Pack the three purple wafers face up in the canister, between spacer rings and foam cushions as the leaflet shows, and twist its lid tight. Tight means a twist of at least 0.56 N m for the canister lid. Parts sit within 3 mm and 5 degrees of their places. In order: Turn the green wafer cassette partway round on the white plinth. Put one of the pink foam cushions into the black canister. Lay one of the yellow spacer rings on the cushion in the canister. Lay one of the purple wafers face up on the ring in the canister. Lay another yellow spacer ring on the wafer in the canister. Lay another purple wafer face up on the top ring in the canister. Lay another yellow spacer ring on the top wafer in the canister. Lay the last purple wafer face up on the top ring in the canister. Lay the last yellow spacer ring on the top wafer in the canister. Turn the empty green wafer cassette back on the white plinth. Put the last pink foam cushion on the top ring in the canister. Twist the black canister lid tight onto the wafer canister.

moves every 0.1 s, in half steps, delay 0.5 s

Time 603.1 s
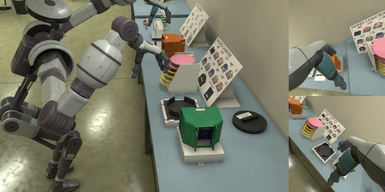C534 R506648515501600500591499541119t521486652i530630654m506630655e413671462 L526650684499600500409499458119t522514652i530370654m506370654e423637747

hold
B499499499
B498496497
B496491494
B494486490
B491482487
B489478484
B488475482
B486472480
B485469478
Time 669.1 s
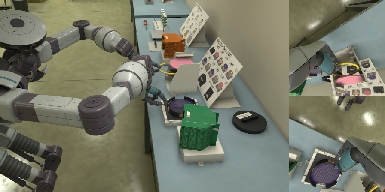C534 R521707547581559505441579516003t521541653i524575654m509555593e456652439 L518701622599513506512403520000t521452653i525433655m509446581e393667702

R483470390499500507500e442500425 L493502400500500506500
R486468390e436498425 L514500390500500508500
R487470391499502507500e439500434 L525500390500500508500
R487468405e446498446 L538496397500500508500
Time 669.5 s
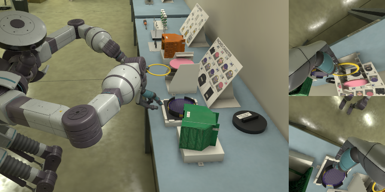C534 R516700525580560506440579516004t521541653i524575654m509555593e445650421 L501701615599513506511403520000t521452653i525433655m509445579e388666704

R487476422499500504500e455500458 L548500404500498508500
R491482446 L562500409499500507500
R496490467 L571500415499500507500
R499496484499502501500 L575500419499500507500
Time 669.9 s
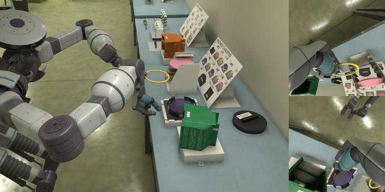C534 R512693503578563505437576516004t521541653i524575654m509555593e432649405 L502701593598517505516403520000t521452653i525433655m509444578e408664693

R500498492 L573500421500500506500
L565500429500500506500e555492428
L552500442499502504500e542494438
L537500460e525494460
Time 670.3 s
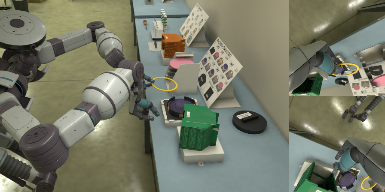C534 R510689490577564505436575515004t521541653i524575654m509555593e424650398 L514701574597523506522404520000t521452653i525433655m509444578e428663675

L523500477e514498477
R499498501 L513498490500500500500e508500486
L507500496
L503500497
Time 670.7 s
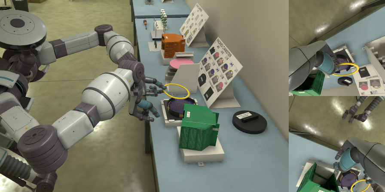C534 R510689489576564504436575515004t521541653i524575654m509555593e424650398 L528702559596528506526406520000t521452653i525433655m509444578e441662659

hold
hold
hold
R504490499504506501500t500498500i499503501 L501508493
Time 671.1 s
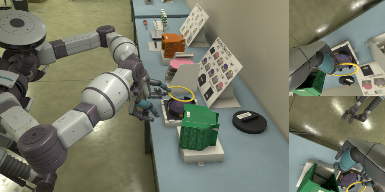C534 R510689489576564504436575515004t521541653i524575654m509555593e424650398 L531702555596528506526406520000t521452653i525433655m509444578e443661655

R510476499507512504500t500495500i499506501 L504520484499500501500
R518458499513520507500t500492500i499509500 L507532479
R527444499517528508500t500490500i499510500 L507538479499498501500
R533436499520532508500t500489500i498511500 L507538484
R535438499521534507500t500488500i498511500e511474517 L506534492t502490497i502510497
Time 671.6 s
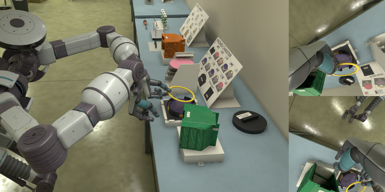C534 R510689489576565504436575516004t521541653i524575655m509555593e424650398 L531702555596528506526406520000t521452653i525433655m509444578e444662654

R540440497521534507500t500488500i499511500 L504528499t501497499i501503499
R545444497520532508500t500488500i499511500 L500520500t500501500i500499500
R551452497520532508500t500489500i500511500 L500510500500500503500
R558460496518532507500t500489500i500511500 L500504500499502507500t500501500
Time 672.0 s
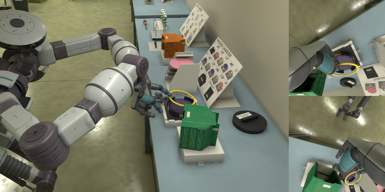C534 R514679488573568499436569534018t521532653i523585655m509555593e426647401 L533709551595529506527406522000t521452653i525433655m509444578e446666650

R564468496518532507500t500489500i500511500 L503498500499502513500i500499500
R568476497521534507500t500488499i500511499e524490530 L504496501499500521500t500503500i499497500
R569486499521534507500t500489499i500511499e525492531 L506494500499500530500t500505500i499494500m500502503
R572494496520534506500t500489500i500511500e524498530 L506494500499500535500m500501505
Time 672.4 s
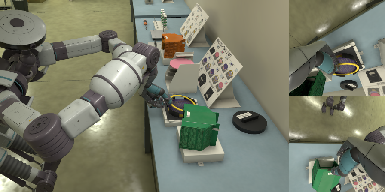C534 R523667488567574492443558558040t521517654i521599655m509555593e430643405 L533714550595529506527406521000t521453653i525432655m509444578e446668650

R572502499520532506500t500491500i500508500e525502531 L504494499499500538500m500501510
R571508497518532507500t501495500 L503498500499500538500
R571514497518532507500 L500500500497500534500m500500504
R572518499521534507500 L496506501497498525500m500500503
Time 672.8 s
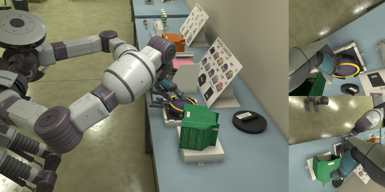C534 R536661487559580488457544579061t521503653i521614655m509555593e436641412 L533714551591540506538410522000t521455653i524430655m509444578e447666648

R571520500521534507500 L493510499499498516500
R568522500520532506500e525510534 L486512497501500504500m500500503e499498501
R566524499518532507500 L469496500501500493500m499500503e490490521
R565524497517532506500 L452478503501500487500e482482538
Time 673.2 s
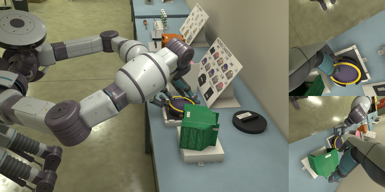C534 R550662486551585487475529592075t521493653i521622655m509555593e443642420 L533714550577563505561424523003t521459653i524425655m509446588e450665642

R558524499517530506500 L446468517500500483500e476484550
R548520500514526503500 L453468538501500482500e466488565
R535514501510518501500 L470472569501500479500e456494578
R521510501506510500500 L486476593500500477500e443494591
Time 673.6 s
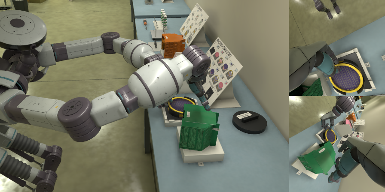C534 R565666486542590489496514599075t522493653i521621655m509555593e449644429 L531716550571570505567430524003t521459653i524425655m509446591e450665642

R511506500503506500500 L493480609501500476500
R506502500 L494478610501500476500
L494480607503500477500
R501502499 L496480606503500477500e422504583
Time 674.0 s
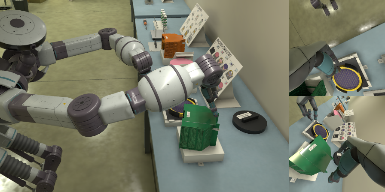C534 R576670486535593492516502599075t522493653i521621655m509555593e453646436 L521709556580560505557421523003t521459653i524425655m508446593e443662655

L497480607503500477500e418502579
R500500500 L496478609501500476500e412508576
L496480609501500476500e410510571
L496482606503500477500
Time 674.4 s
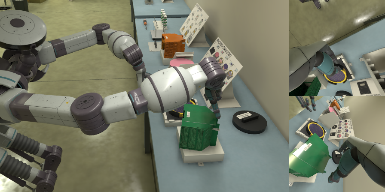C534 R578672486534594493520500598075t522493653i521621655m509555593e454647437 L520704578589545506542412523003t521459653i524425655m508446593e428663675

L496482592503500480500
L496488575501500484500
L499490549500500489500
L500494531501500493500
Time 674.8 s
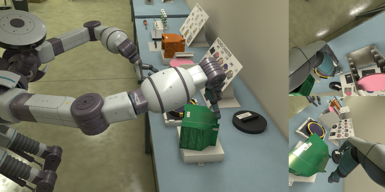C534 R579672486534594493520500598075t522493653i521621655m509555593e454647437 L520699601596529506527406521003t521459653i524425655m508446593e410664691

L500496514501500496500
L500498508
hold
L500500503
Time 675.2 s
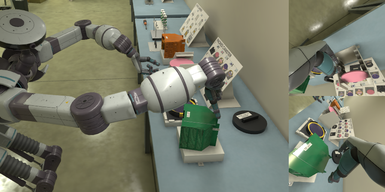C534 R578672486534594493520500598075t522493653i521621655m509555593e454647437 L519695619599516506514403520003t521459653i524425655m508446593e396667700

hold
hold
R500514500 L514500500
R499528501 L531500503
